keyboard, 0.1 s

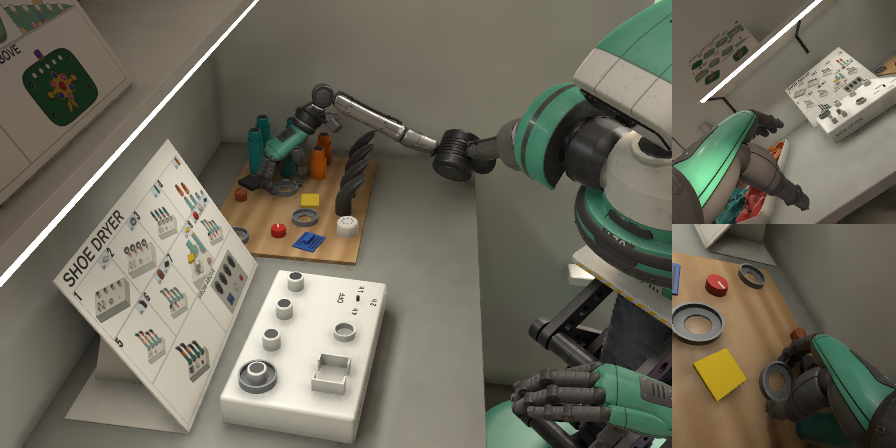R -113 782 1379, 0 100 0, -90 0 -44, 55, tips 15 10 125, 24 79 125, 6 80 125, -10 40 66, -21 39 60. L 260 614 542, -59 79 18, 75 62 -23, 96, tips 15 12 123, 21 -106 124, 4 -106 125, -13 -107 122, -28 -104 102. Base. Camera 806, 0 54 84, 100 -1 0

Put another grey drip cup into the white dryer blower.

R> x15 thumb 0 -2 0 index 0 -2 0
